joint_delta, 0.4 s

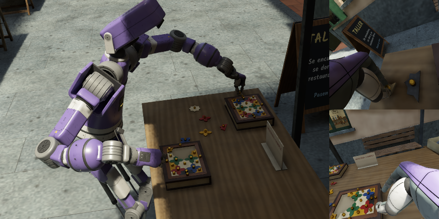R joints 162 125 -130 116 -70 70 -172, 335 -347 212, -5 71 -70, 100 6 0, 15, tips 15 26 124, 15 68 125, 6 44 74, -10 40 66. L joints 86 68 -92 73 46 -54 87, 507 554 21, 0 0 -100, -52 -85 0, 1, tips 15 -35 124, 16 -58 125, 7 -45 65, -10 -42 58. Torso joints 476. Base. Camera 798 -1457 1135, -30 80 -51, 95 30 -9

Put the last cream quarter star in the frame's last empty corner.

R500501501500500501500499t500500500i500500500m500500500r500500500 L515516509526506478486499t501493498i501506498m500500498r500499498
